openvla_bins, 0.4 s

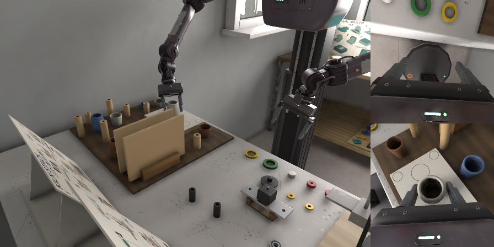R -55 -62 1227, 16 97 -17, -97 12 -19, 64. L 399 17 1050, -27 84 47, -68 -51 52, 110. Base. Camera 1322, -1 -87 -49

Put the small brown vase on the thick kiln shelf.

127 105 116 128 129 129 176 128 128 128 128 128 128 255 128 128 128
